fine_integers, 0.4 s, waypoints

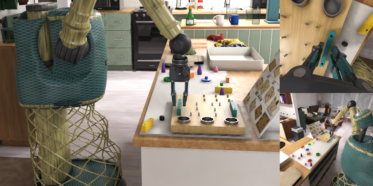R 591 -489 87, 0 0 -100, -100 3 0, 26. Base. Camera 577 -1916 562, -10 95 -30, 100 10 -2
59067,-48919,8681,21820,-22594,18,2630,0,0,0

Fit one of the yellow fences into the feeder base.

55975,-51855,11168,21072,-23318,30,3031,5,2,0
